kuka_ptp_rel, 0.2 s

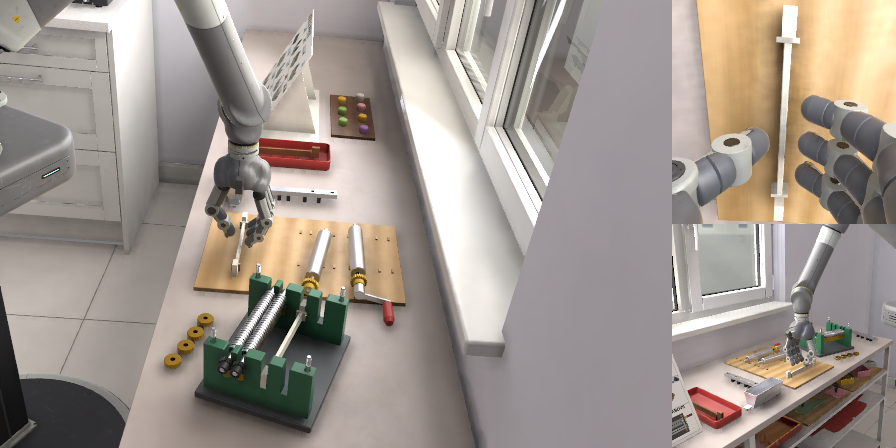R joints -53 43 5 112 -15 28 30, 331 412 62, 0 0 -100, 89 45 0, 22, tips 0 -24 175, 30 21 178, 0 21 178, -30 21 178. Torso joints 781. Base. Camera 961 -597 858, -32 78 -54, 89 44 10

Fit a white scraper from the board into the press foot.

PTP_REL {A1 -0.13, A2 1.17, A3 -0.20, A4 -0.30, A5 0.15, A6 -1.05, A7 0.37}
GRIP(19.4)
